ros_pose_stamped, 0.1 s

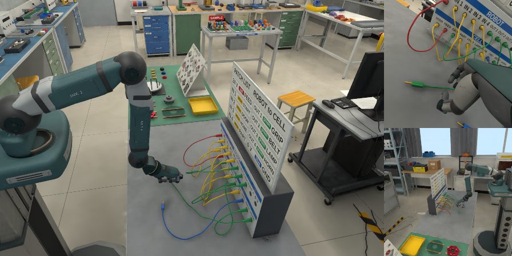R 494 24 45, 4 18 -98, 97 -24 0, 15, tips 17 26 106, 17 68 108, 6 43 74. Base. Camera 333 -722 889, 27 77 -58, 95 -32 1
pose: {position: {x: 0.4940, y: 0.0241, z: 0.0451}, orientation: {x: -0.786, y: -0.612, z: -0.073, w: 0.060}}
gripper: {position: 0.0147}
thumb: {thumb_x: 0.0171, thumb_y: 0.0259, thumb_z: 0.1065}
index: {index_x: 0.0171, index_y: 0.0678, index_z: 0.1080}
middle: {middle_x: 0.0061, middle_y: 0.0433, middle_z: 0.0738}
base: {forward: 0.0000, left: 0.0000, turn_left: 0.000}

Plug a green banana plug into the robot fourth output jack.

pose: {position: {x: 0.4946, y: 0.0249, z: 0.0367}, orientation: {x: -0.783, y: -0.615, z: -0.073, w: 0.056}}
gripper: {position: 0.0151}
thumb: {thumb_x: 0.0167, thumb_y: 0.0257, thumb_z: 0.1063}
index: {index_x: 0.0173, index_y: 0.0680, index_z: 0.1078}
middle: {middle_x: 0.0063, middle_y: 0.0434, middle_z: 0.0739}
